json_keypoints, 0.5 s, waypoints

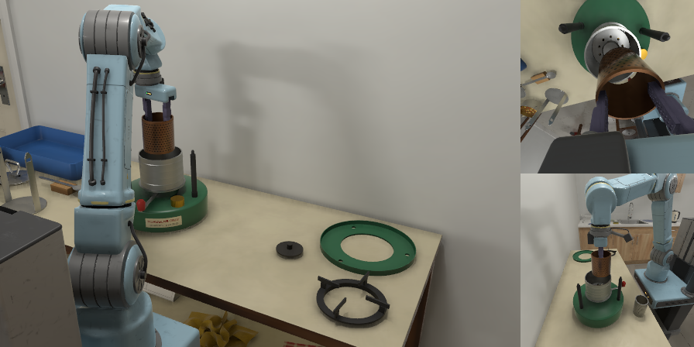R 491 234 275, 0 0 -100, -11 -99 0, 52. Camera -472 -569 668, 81 41 -41, 46 -89 1
{"arm": {"points": [491.2, 233.2, 395.5, 495.1, 269.6, 275.6, 486.9, 197.6, 275.4]}}

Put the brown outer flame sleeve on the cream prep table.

{"arm": {"points": [405.1, 163.1, 404.4, 409.3, 201.3, 284.5, 400.6, 125.4, 284.4]}}
